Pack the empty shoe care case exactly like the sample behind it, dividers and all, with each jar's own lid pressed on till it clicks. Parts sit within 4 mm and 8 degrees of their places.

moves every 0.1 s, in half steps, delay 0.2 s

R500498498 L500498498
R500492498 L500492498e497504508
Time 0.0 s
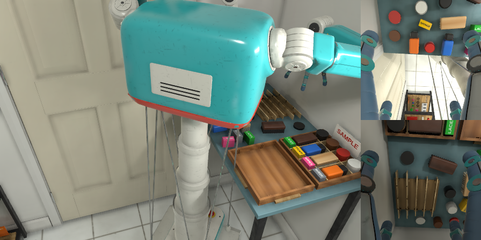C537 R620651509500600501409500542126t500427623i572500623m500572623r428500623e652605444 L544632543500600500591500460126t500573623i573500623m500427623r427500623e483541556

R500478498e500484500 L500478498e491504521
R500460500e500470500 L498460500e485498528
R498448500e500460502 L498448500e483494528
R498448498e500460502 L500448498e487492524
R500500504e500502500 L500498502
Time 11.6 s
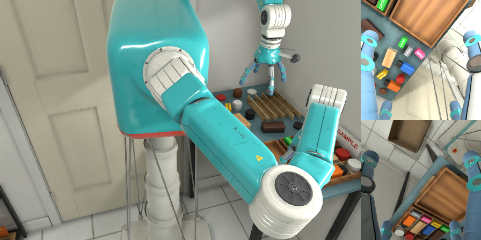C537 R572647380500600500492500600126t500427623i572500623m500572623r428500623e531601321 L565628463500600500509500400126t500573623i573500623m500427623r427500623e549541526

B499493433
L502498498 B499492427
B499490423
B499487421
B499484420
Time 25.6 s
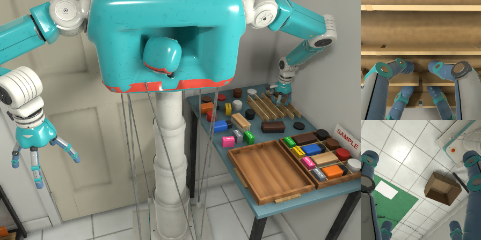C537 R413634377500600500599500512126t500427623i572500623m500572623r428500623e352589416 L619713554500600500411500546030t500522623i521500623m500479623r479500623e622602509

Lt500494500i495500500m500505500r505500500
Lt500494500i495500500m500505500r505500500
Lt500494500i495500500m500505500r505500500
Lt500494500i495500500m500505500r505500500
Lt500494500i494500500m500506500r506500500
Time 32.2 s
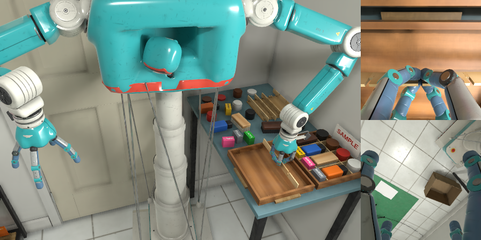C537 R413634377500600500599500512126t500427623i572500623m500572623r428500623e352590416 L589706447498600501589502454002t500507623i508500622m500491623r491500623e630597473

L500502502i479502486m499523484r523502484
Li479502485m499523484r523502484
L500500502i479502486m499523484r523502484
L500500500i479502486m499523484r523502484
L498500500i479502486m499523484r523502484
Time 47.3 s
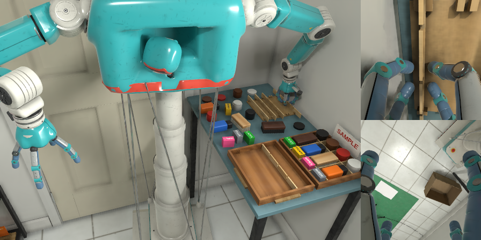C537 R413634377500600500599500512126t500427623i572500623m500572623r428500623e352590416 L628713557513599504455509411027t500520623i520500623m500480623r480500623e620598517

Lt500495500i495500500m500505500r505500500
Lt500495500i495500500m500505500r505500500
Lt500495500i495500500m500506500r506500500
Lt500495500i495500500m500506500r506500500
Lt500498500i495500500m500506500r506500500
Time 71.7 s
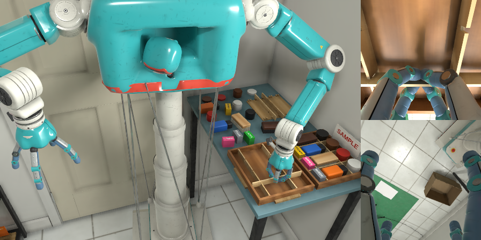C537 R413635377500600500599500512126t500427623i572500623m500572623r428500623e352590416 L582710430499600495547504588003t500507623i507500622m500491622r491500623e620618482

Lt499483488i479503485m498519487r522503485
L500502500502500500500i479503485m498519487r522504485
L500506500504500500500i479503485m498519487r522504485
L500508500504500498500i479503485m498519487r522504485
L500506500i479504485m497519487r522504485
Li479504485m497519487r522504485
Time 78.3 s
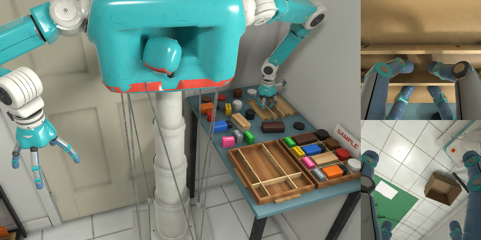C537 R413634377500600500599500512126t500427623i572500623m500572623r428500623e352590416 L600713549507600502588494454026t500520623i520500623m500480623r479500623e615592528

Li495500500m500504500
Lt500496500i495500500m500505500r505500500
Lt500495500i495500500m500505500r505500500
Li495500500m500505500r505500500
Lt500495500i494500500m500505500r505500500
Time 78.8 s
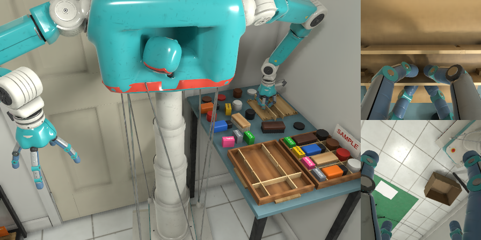C537 R413634377500600500599500512126t500427623i572500623m500572623r428500623e352590416 L600713549507600502588494454013t500514623i513500623m500487623r485500623e615592528

Lt500495500i494500500m500500499r505500500
Lt500499500i498500499m500503499r501500500
Lt500494496i489500493m500512493r510500494
Lt500488492i481500486m500522487r519500487
Lt500484489i476500482m500526482r524500483
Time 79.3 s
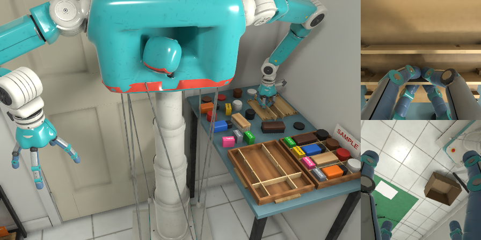C537 R413635377500600500599500512126t500427623i572500623m500572623r428500623e352590416 L600713549507600502588494454008t500510624i509500624m500488624r489500624e615592528

Li477500484m500524484r522500485
L502490500t500486491
L502480500
L500460496500498500500
L499434490500494500500
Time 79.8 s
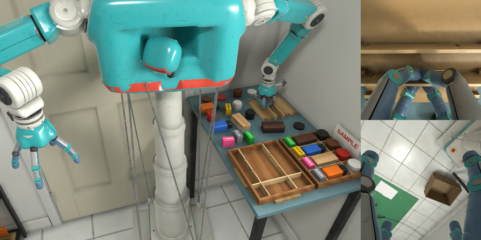C537 R413634377500600500599500512126t500427623i572500623m500572623r428500623e352590416 L599712549507600502589494454003t500508622i507500622m500491623r491500622e616590528

L492430467500486500500
L486446431498472500500
L481468397496458500500
L479488376496446500500
L475496364496442500500
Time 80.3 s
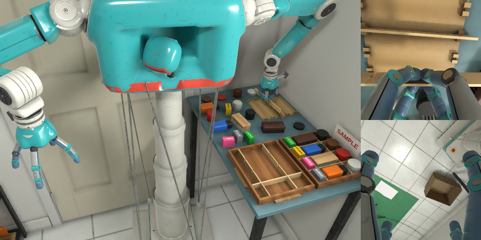C537 R413634377500600500599500512126t500427623i572500623m500572623r428500623e352590416 L598699541507600502593494464003t500508622i507500622m500491623r491500622e621580523

L473498362498440502500
L473498362498440502500e517526454
L473498362496440502500e513534454
L473498362496440502500
L473500362496440502500
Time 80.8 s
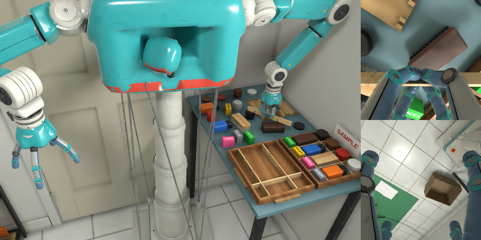C537 R413635377500600500599500512126t500427623i572500623m500572623r428500623e352590416 L590697502504600503597495522003t500508622i507500622m500491623r491500622e628584508

L473500362496440502500
L473498362497440504500
L476498368497442504500
L477502376498446502500
L481510397498456502500
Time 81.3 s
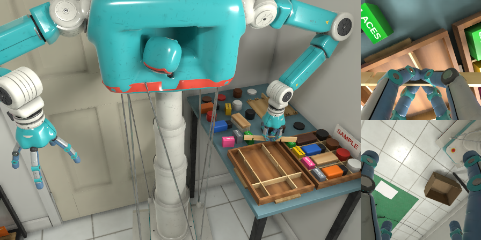C537 R413634377500600500599500512126t500427623i572500623m500572623r428500623e352590416 L582697465500600501571499570003t500508622i507500622m500491623r491500622e627600498

L488522431498470502500
L494526465498484502500
L497520488498494500500
L500510498
L500502502
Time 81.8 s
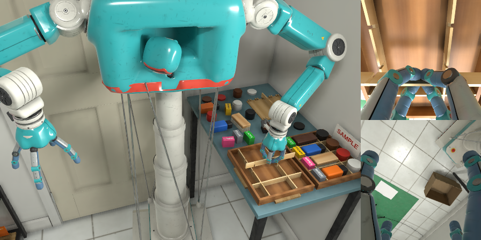C537 R413635377500600500599500512126t500427623i572500623m500572623r428500623e352590416 L578702445498600500548501588003t500508622i507500622m500491623r491500622e623612491

L500498502500500500500
Li478499484r521499486
Li478499484r521499486
Li478499484r521499486
Li478499484r521499486
Li478499484r521499486
L500498500i478499484r521499486
L498502500498500502500i478499484r521499486
L496506500496500502500i478499484r521499486
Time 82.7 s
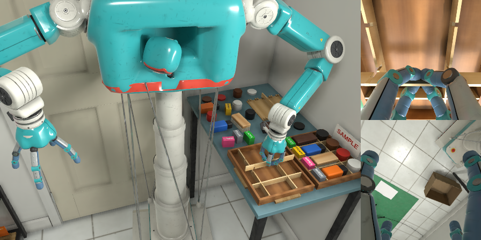C537 R413635377500600500599500512126t500427623i572500623m500572623r428500623e352590416 L578703444498600499547501588003t500508622i507500622m500491623r491500622e622613491

L496506502i478498484r521498486
L498504502498498502500i478498484r521498486
L500502500i478498484r521498486
L502502500500500500500i478498484r521498486
L502502502i478498484r521498486
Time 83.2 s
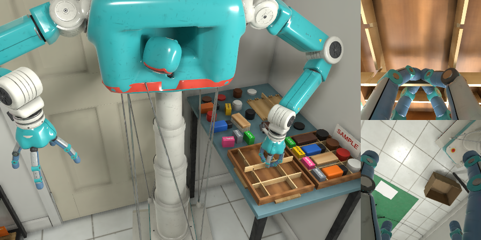C537 R413635377500600500599500512126t500427623i572500623m500572623r428500623e352590416 L578705444496600497546504589003t500508622i507500622m500491623r491500622e621614492

L502500502i478498484r521498486
L502500502i478498484r521498486
L500500502502500498500i478498484r521498486
L498500500i478498484r521498486
L498500498500500498500i478498484r521498486
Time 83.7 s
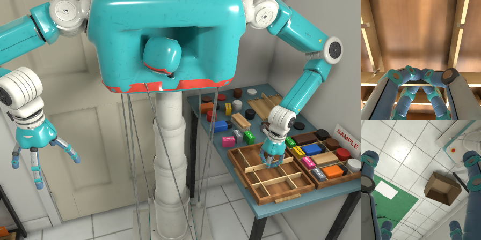C537 R413635377500600500599500512126t500427623i572500623m500572623r428500623e352590416 L578706444497600498546504588003t500508622i508500622m500491623r491500622e621614492

L498502500494500497500i478498484r521498486
L498504504485500494500i478498484r521498486
L498504504483500492500i478498484r521498486
L498504502487500494500i478498484r521498486
L498502502i478498484r521498486
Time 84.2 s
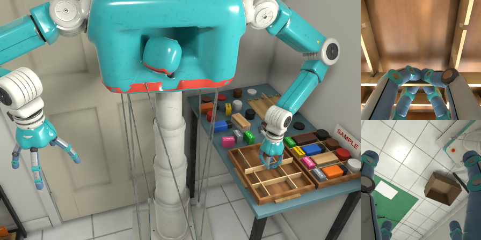C537 R413634377500600500599500512126t500427623i572500623m500572623r428500623e352590416 L578708445502599490547508588003t500508622i507500622m500491623r491500622e619616495

L498502504i478498484r521498486
L498500504498500500500i478498484r521498486
L499500506i478498484r521498486
L498502504506500501500i478498484r521498486
L500502498517500504500i478498484r520498486
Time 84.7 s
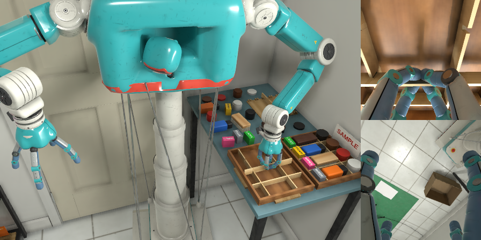C537 R413635377500600500599500512126t500427623i572500623m500572623r428500623e352590416 L578709445503599486547511588003t500508622i507500622m500491623r491500622e618617497

L500500498515500504500i478498484r520498486
L500500498506500503500i478498484r520498486
Li478498484r520498486
Li478498484r520498486
Lt500487492i478498484m501523484r520498486
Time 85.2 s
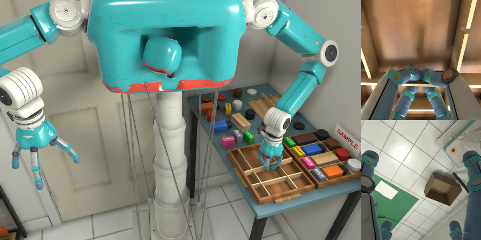C537 R413635377500600500599500512126t500427623i572500623m500572623r428500623e352590416 L578709445501600495546504588003t500507622i507500622m500491623r491500622e619617494

Li478498484m501523484r520498486
L500502500502500502500i478498484r520498486
L500506500505500505500i478498484r520498486
L500510498i478498485m501523484r520497487
L500514500500500504500i478497485m501523484r520497487
L500498500500500500500t500486491i478500484r521500486
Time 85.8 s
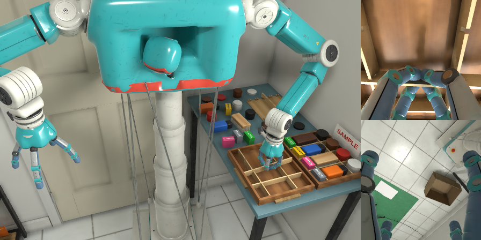C537 R413634377500600500599500512126t500427623i572500623m500572623r428500623e352590416 L578710445499600497546503588003t500507622i508500622m500491623r491500622e619617492

R502498500
hold
hold
hold
hold
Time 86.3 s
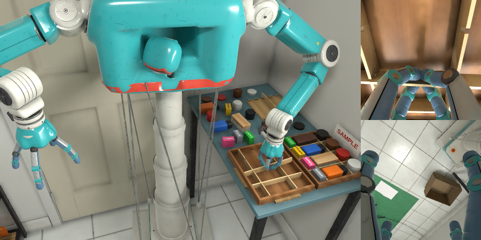C537 R413635377500600500599500512126t500427623i572500623m500572623r428500623e352590416 L578710445499600497546503589003t500507622i508500622m500491623r491500622e619617492

L500500500500500502500
L500504500499500506500
L502508500499500508500
L502512500497500508500
L500498500500500500500
hold
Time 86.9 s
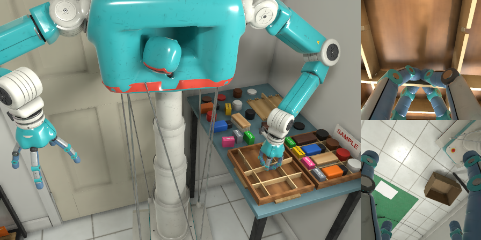C537 R413635378500600500599500512126t500427623i572500623m500572623r428500623e352590416 L578710445496600497546505589003t500507622i508500622m500491623r491500622e620616493

hold
hold
hold
hold
L500498500498502500500
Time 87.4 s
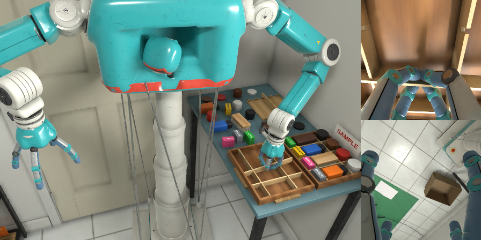C537 R413635377500600500599500512126t500427623i572500623m500572623r428500623e352590416 L578710445496600497546505589003t500507622i508500622m500491623r491500622e620616493

L498496498492502499500
L498494498488502499500
L500494498492502499500
hold
L498496498
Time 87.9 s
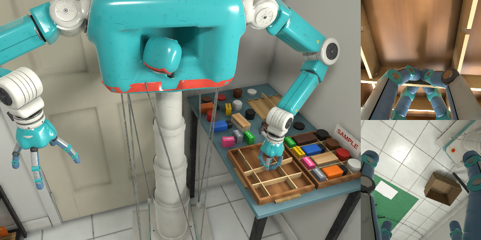C537 R413635377500600500599500512126t500427623i572500623m500572623r428500623e352590416 L578710445497600491548509588003t500507622i508500622m500491623r491500622e620616495

L498496498496500502500
L500494500489500507500
L502492500485500510500
L500492502
L500494502
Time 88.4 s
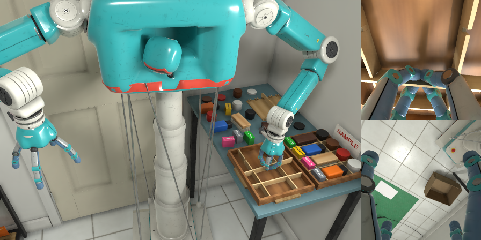C537 R413635377500600500599500512126t500427623i572500623m500572623r428500623e352590416 L578710445494599487547514587003t500507622i508500622m500491623r491500622e620615496

L498496502
L498498504500500502500
L500500500508500503500
L500498498513500505500
L500498498508500503500
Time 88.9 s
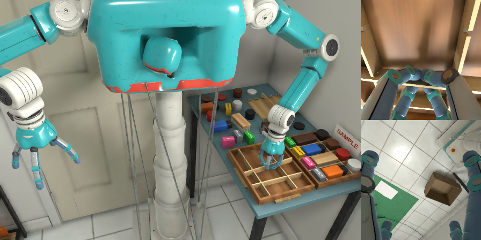C537 R413635377500600500599500512126t500427623i572500623m500572623r428500623e352590416 L578710445492599488547515587003t500507622i508500622m500491623r491500622e620613496

L500498500
hold
hold
hold
L500498500500500502500
L500496500504500503500
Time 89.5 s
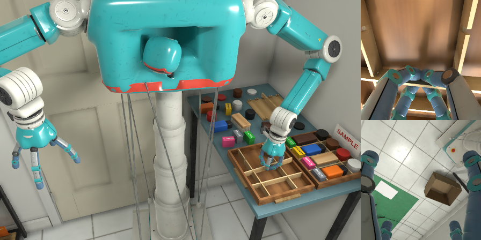C537 R413635377500600500599500512126t500427623i572500623m500572623r428500623e352590416 L578710445491599491547512588003t500507622i508500622m500491623r492500622e621613494

L500494500508502503500
L500494500508502503500
L502496500
L500496500
L498496500
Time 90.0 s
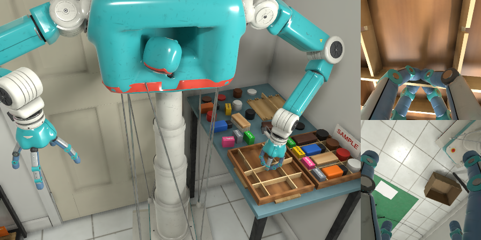C537 R413635377500600500599500512126t500427623i572500623m500572623r428500623e352590416 L578710445489599497547508588003t500507622i508500622m500491623r492500622e622613492

L498496500503500508500
L500494502506500515500
L502494502506500513500
L502496500
hold
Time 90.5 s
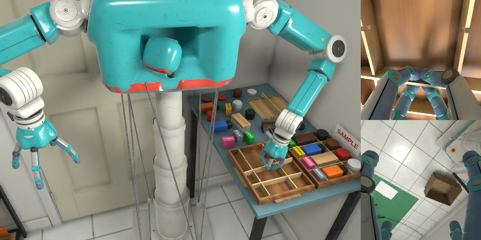C537 R413635377500600500599500512126t500427623i572500623m500572623r428500623e352590416 L578709445482598499546509588003t500508622i508500622m500491623r491500622e623611490

L502496498
L500498498494500501500
L498498502486500498500
L498498502486500498500
hold
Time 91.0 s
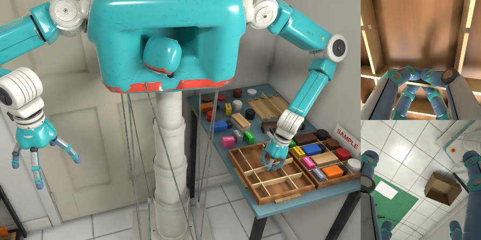C537 R413635377500600500599500512126t500427623i572500623m500572623r428500623e352590416 L578710444483598495546513588003t500507622i508500622m500491623r491500622e623611492

hold
R500498500
L498498500502502502500
L498496500506502503500
L500496500506500503500
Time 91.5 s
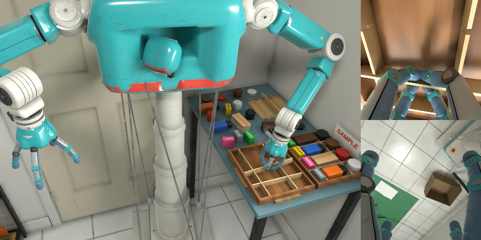C537 R413635377500600500599500512126t500427623i572500623m500572623r428500623e352590416 L578710444483598493547514587003t500507622i508500622m500491623r492500622e623611493

hold
hold
L498498500
L498496502503502508500
L502494502506500515500
L502494500506500513500
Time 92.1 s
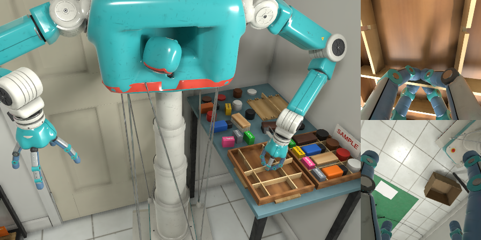C537 R413635377500600500599500512126t500427623i572500623m500572623r428500623e352590416 L578710444482598496547512588003t500507622i508500622m500491623r491500622e623611491

L502496500
L502496498
L502498496
L500498498494500501500
L498500502488500497500
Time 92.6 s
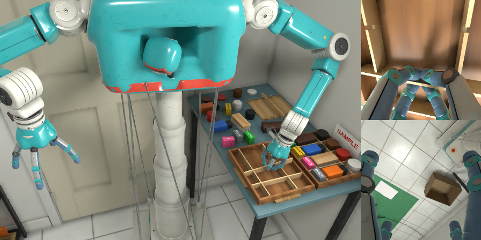C537 R413635377500600500599500512126t500427623i572500623m500572623r428500623e352590416 L578709444475597499546513588003t500508622i508500622m500491623r491500622e624609489

L498500502488500497500
hold
hold
hold
L500496500498500502500
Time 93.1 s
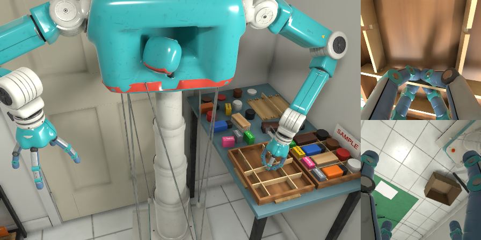C537 R413635378500600500599500512126t500427623i572500623m500572623r428500623e352590416 L578710444477597492546518587003t500507622i508500622m500491623r492500622e624609492

L500494500495500507500
L502490500495502509500
L500498500500500500500
L498500500500500498500
R500498500
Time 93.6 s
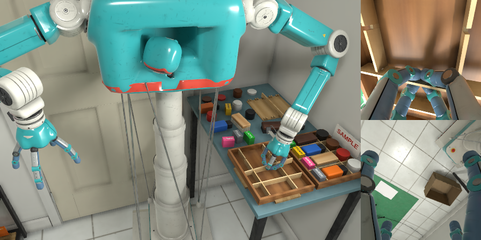C537 R413635377500600500599500512126t500427623i572500623m500572623r428500623e352590416 L578709444475596490546521587003t500507622i508500622m500491623r492500622e624608493

hold
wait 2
L500496502498500502500t500488493i481500487m500521486r518500489
Lt500495497i491500495m500509495r508500496
Lt500501500i501500500m500499500r499500500
L498496500502502500500t500502500i502500500m500498500r498500500
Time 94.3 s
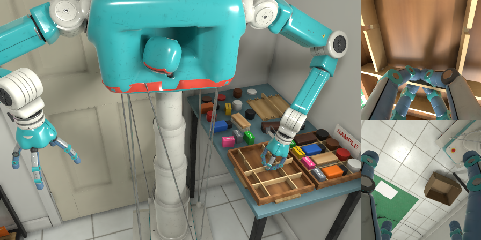C537 R413635377500600500599500512126t500427623i572500623m500572623r428500623e353590416 L578709444474596490545522586003t500507622i508500622m500491623r492500622e624608493

L492496497505500493500t500503500i503500500m500497500r497500500
L483498496506498483500t500504500i504500500m500497500r497500500
L477498493507498477500t500508500i509500500m500492499r492500500
L477498493511498474500t500508500i509500500m500492499
L479498492511498476500t500505501i506500501r495500501
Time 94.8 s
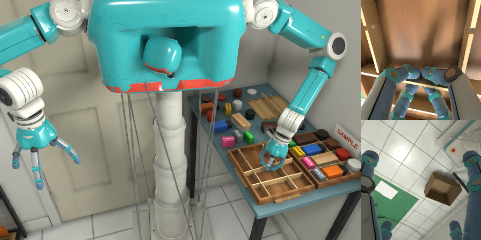C537 R413635377500600500599500512126t500427623i572500623m500572623r428500623e353590416 L576709444482598493547515587012t500512622i512500623m500487623r488500622e621613492

L481498492508498479500m500497501
L487498495505498487500i501500500m500500501
hold
hold
hold
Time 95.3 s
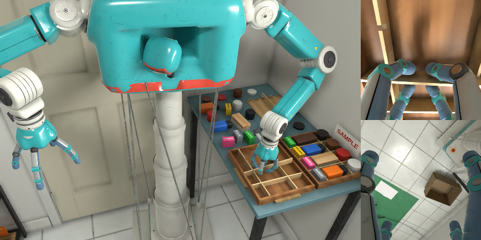C537 R413635377500600500599500512126t500427623i572500623m500572623r428500623e353590416 L572710442499600500547501589025t500518623i519500623m500481623r482500623e617621489

hold
hold
L500496502
hold
L500496502
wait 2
Lt500496500i496500500m500505500r504500500
Lt500495500r505500500
Lt500495500i496500500m500506500r505500500
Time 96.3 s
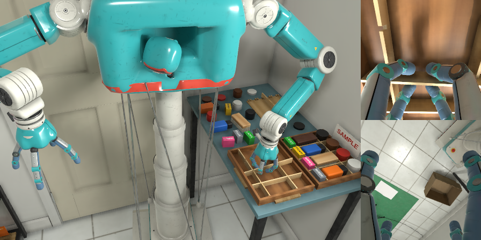C537 R413635377500600500599500512126t500427623i572500623m500572623r428500623e353590416 L572710442499600500547501589024t500518623i519500623m500481623r482500623e617621489

Lt500495500i495500500m500506500r506500500
Lt500495500i495500500m500506500r505500500
Lt500495500i495500500m500506500r506500500
Lt500495500i495500500m500506500r506500500
Lt500500499i495500500m500501499r501500499
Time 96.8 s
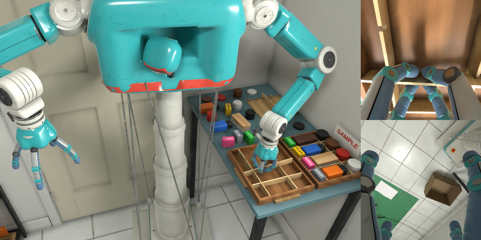C537 R413635377500600500599500512126t500427623i572500623m500572623r428500623e353590416 L572710442499600500546501589008t500511624i512500623m500489624r489500624e617621489

Lt500497499i498500499m500505498r504500498
Lt500491495i490500494m500514492r513500493
Lt500485491i482500487m500522486r521500487
Lt500482488i477500483m500526481r525500482
Li478500485m500525482r524500483
hold
Lt500484490
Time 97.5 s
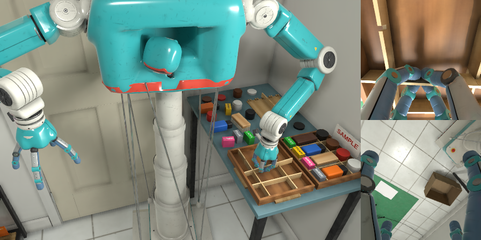C537 R413635377500600500599500512126t500427623i572500623m500572623r428500623e353590416 L572710442499600500546500589003t500508623i509500622m500492623r492500623e617621489

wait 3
L500492500498500502500
L500490500498500504500
L500490500499500506500
L500490500498502504500
L498492500498502502500
L498494500
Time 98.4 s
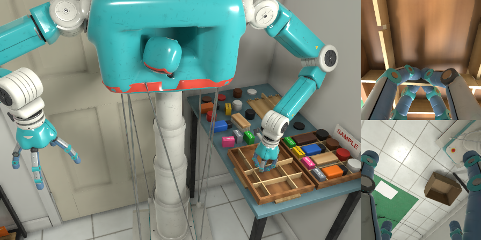C537 R413635377500600500599500512126t500427623i572500623m500572623r428500623e353590416 L572709442496600499547503588003t500508623i509500622m500492623r492500623e618619489

hold
hold
L498496500500500498500
L498498500502500496500
L498500500502500496500
L498500500502498496500
